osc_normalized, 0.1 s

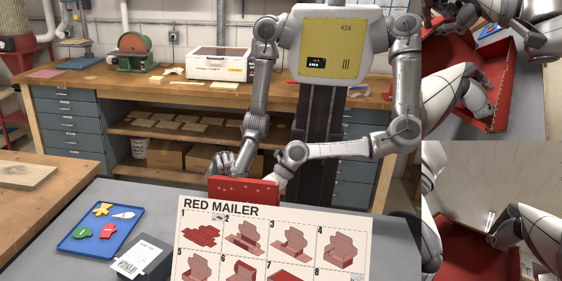R 627 -241 1029, 91 41 -3, 3 0 100, 0, tips 18 44 133, 18 59 134, 7 49 68, -11 46 60. L 544 -166 859, 0 -1 -100, -68 74 -1, 28, tips 13 -20 134, 16 -80 136, 7 -47 81, -11 -44 72. Base. Camera 1480 -56 1568, -86 -26 -43, -28 96 -1

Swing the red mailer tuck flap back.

[0.000, 0.005, -0.004, 0.000, 0.000, 0.000, 1.00, 0.000, 0.000, 0.000, 0.000, 0.000, 0.000, 0.000, 0.000, 0.000, 0.000, 0.000, 0.000, 0.000, 0.000, 0.000, 0.000, 0.000, 0.000, 0.29, 0.000, 0.000, 0.000, 0.000, 0.000, 0.000, 0.000, 0.000, 0.000, 0.000, 0.000, 0.000, 0.000, 0.000, 0.000]
